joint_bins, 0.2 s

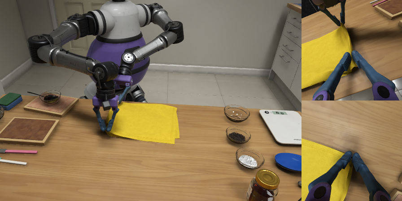R joints 88 55 -92 77 77 -82 -112, 594 -453 795, 17 -17 -97, -71 -71 0, 2. L joints 85 -19 -106 73 -146 40 73, 462 -319 796, 50 -68 -54, -81 -59 0, 3. Torso joints 83. Camera 1231 -802 1356, -64 56 -53, 65 76 2

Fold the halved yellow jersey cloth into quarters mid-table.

124 134 127 133 126 132 128 12 121 129 125 125 117 111 124 14 128
